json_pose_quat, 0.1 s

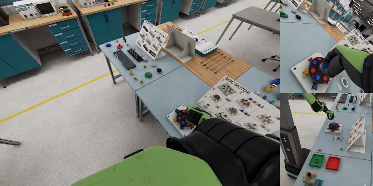R 258 -427 148, -2 0 -100, 52 -85 -1, 12, tips 15 32 124, 24 59 125, 7 57 125, -10 43 56. Base. Head -22 56. Camera 116 -27 839, 52 -21 -83, -38 -93 0
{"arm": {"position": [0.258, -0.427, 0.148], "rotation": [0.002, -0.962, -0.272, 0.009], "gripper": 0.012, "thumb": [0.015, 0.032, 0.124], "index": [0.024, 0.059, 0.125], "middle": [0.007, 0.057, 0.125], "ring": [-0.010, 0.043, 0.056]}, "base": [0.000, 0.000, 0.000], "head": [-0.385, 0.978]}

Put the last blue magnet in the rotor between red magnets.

{"arm": {"position": [0.242, -0.450, 0.138], "rotation": [-0.005, -0.977, -0.212, 0.009], "gripper": 0.000, "thumb": [0.017, 0.045, 0.120], "index": [0.023, 0.054, 0.123], "middle": [0.006, 0.051, 0.122]}, "base": [0.000, 0.000, -0.001], "head": [-0.387, 0.978]}
